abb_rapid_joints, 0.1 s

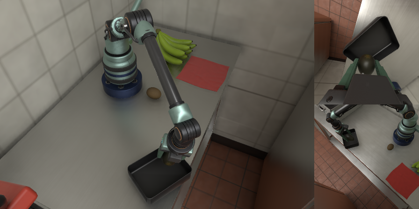R joints 40 53 64 81 34, 358 -299 91, -24 20 -95, -94 -29 18, 49. Camera 501 -679 759, -30 61 -73, 90 44 0
MoveAbsJ [39.9,53.2,64.3,80.7,34.4], vmax, fine, tool0;
g_MoveTo 49.3;

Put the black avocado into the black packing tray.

MoveAbsJ [40.1,53.9,64.3,80.1,34.1], vmax, fine, tool0;
g_MoveTo 43.2;
